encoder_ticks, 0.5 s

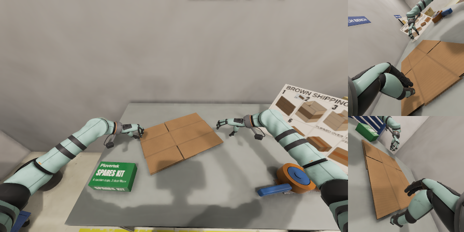R joints 42 53 -21 76 120 -74 -34, 581 -275 85, 13 23 -96, 47 84 27, 63, tips 13 2 104, 18 77 105, 3 77 105. L joints 41 52 -31 91 106 -56 -24, 556 182 73, 16 -27 -95, -48 82 -31, 4, tips 13 -28 105, 18 -42 105, 4 -47 105. Torso joints 231. Base. Head 0 33. Camera 157 0 563, 75 0 -66, 0 -100 0
2527,2646,1810,2918,3408,1211,1658,63,13,2,104,18,77,105,3,77,105,2514,2640,1694,3088,3258,1411,1774,4,13,-28,105,18,-42,105,4,-47,105,231,0,0,2048,2048,2422

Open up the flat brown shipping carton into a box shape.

2571,2572,1763,2899,3337,1248,1676,63,13,2,104,18,76,105,3,76,105,2514,2640,1694,3088,3258,1411,1774,0,13,-40,103,17,-38,104,4,-40,104,231,0,0,2048,2050,2422
